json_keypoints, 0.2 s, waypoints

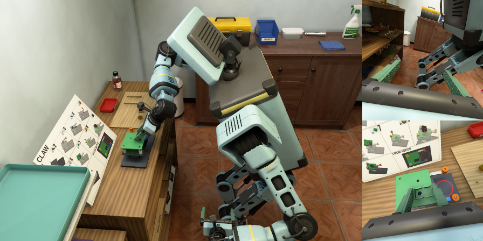R 514 32 976, 66 -8 -75, -11 -99 1, 46. L 166 287 753, -8 -96 -27, -100 8 1, 110. Base. Camera 260 990 1839, 5 -77 -63, -100 -2 -4
{"right": {"points": [435.4, 42.0, 1066.0, 517.9, 64.8, 975.7, 510.7, -0.6, 976.7]}, "left": {"points": [176.2, 402.1, 785.1, 101.2, 292.5, 753.5, 230.8, 281.6, 751.8]}, "base": [0.0, 0.0, 0.000]}

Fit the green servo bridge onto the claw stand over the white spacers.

{"right": {"points": [437.1, 42.2, 1065.9, 519.2, 59.6, 975.8, 513.3, 5.1, 976.5]}, "left": {"points": [175.8, 402.2, 785.0, 100.9, 292.6, 753.4, 230.5, 281.6, 751.7]}}
